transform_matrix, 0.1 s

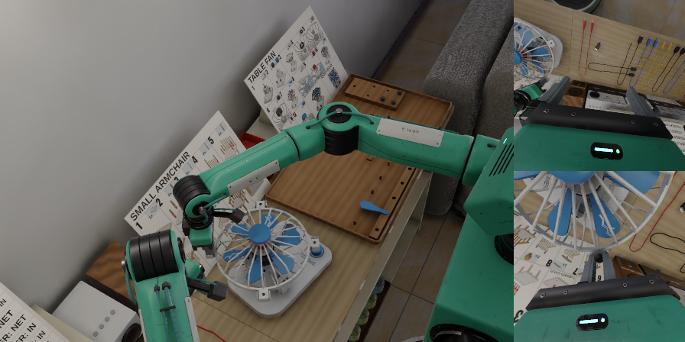R 684 85 195, 0 0 -100, -50 87 0, 13. L 537 335 428, 0 0 -100, 0 100 0, 110. Base. Camera 140 598 1322, 37 -53 -76, -87 -47 -10
right matrix: -0.867 -0.499 -0.004 0.684 -0.499 0.867 -0.003 0.085 0.005 -0.001 -1.000 0.195; gripper: 0.013
left matrix: -1.000 -0.001 -0.002 0.537 -0.001 1.000 -0.002 0.335 0.002 -0.002 -1.000 0.428; gripper: 0.110
base: 0.000 0.000 0.000

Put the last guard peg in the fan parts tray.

right matrix: -0.867 -0.499 -0.002 0.685 -0.499 0.867 0.000 0.085 0.001 0.001 -1.000 0.199; gripper: 0.000
left matrix: -1.000 -0.001 -0.002 0.537 -0.001 1.000 -0.001 0.335 0.002 -0.001 -1.000 0.428
